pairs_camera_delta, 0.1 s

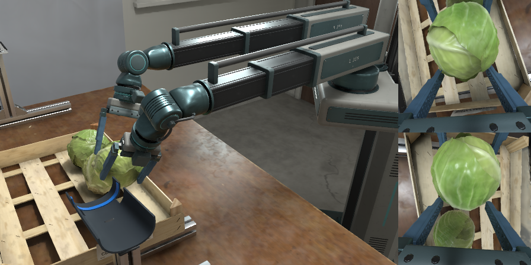R -219 53 1028, -20 98 1, -87 -17 -46, 80. L -182 105 942, -45 63 63, 87 15 47, 80. Camera 752, 1 -87 -50

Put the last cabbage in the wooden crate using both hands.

R: position x=+4 y=+26 z=+9 rotation rx=-0.1 ry=-0.2 rz=-0.5 | L: position x=-4 y=+21 z=+15 rotation rx=+0.3 ry=+0.1 rz=+0.2
